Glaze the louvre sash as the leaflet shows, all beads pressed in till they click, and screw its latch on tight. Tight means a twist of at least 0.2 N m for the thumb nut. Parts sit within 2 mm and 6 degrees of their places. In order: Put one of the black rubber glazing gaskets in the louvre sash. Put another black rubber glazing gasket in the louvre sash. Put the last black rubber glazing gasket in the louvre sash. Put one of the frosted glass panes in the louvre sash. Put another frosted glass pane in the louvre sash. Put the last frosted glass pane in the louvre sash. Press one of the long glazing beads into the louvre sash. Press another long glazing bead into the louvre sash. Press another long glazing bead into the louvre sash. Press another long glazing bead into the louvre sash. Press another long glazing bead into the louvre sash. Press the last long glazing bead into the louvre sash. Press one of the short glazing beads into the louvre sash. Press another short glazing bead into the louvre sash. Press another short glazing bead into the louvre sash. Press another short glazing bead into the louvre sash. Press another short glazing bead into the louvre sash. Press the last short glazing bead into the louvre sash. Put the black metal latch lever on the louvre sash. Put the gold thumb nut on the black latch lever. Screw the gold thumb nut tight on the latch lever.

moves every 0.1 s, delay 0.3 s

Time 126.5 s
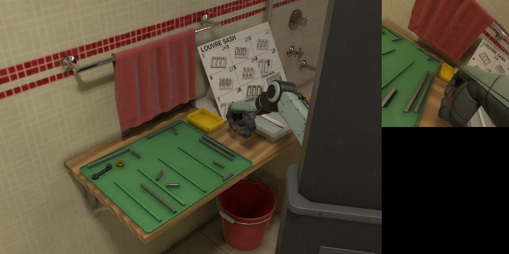C534 R540698531492599508441488580001t522542629i524571630m508552590r487549580e588643422

R473500474499481501500
R474500473499481501500
R475500474500481501500
R474500474499481501500
R473500474499481500500
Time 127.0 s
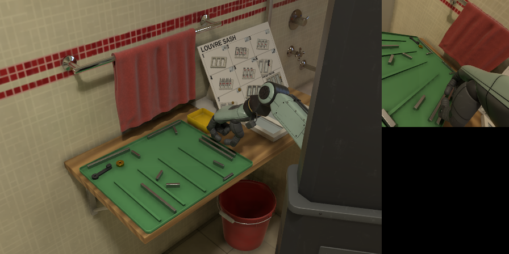C534 R525697517489599505417488554001t522542629i524571630m508552590r487549580e590643421

R474501475499481500500
R474502474499481501500
R474502474499482501500
R474502473499482501500
R473500473499481501500
